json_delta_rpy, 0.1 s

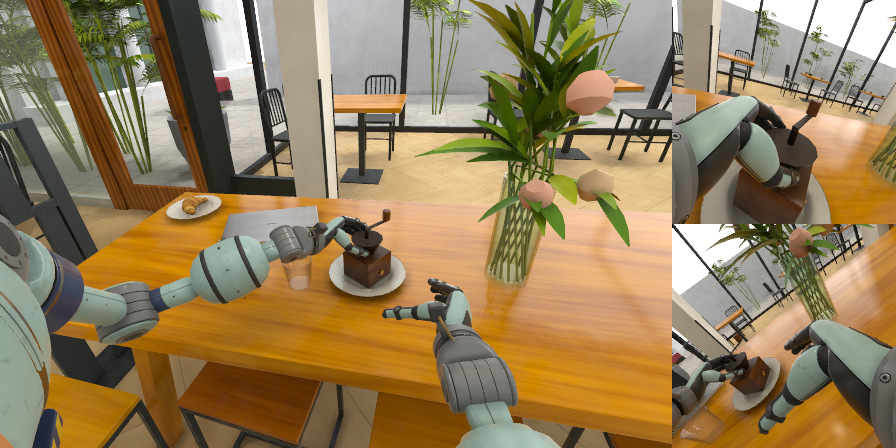R 570 178 147, -9 91 -40, 100 10 0, 96, tips 15 -12 123, 21 104 125, 4 106 125, -13 107 121. L 640 430 104, 74 -35 -58, -55 -80 -22, 58, tips 13 -14 124, 21 -92 125, 3 -81 125, -12 -81 121. Camera 247 -145 561, 42 76 -50, 86 -50 -5

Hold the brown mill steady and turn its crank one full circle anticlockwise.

{"left": {"position": {"x": 11.5, "y": 12.0, "z": 0.0}, "rotation": {"roll": 0.0, "pitch": 0.0, "yaw": 1.1}, "grip": 0.45, "thumb": {"thumb_x": 1.4, "thumb_y": -0.9, "thumb_z": -0.3}}}
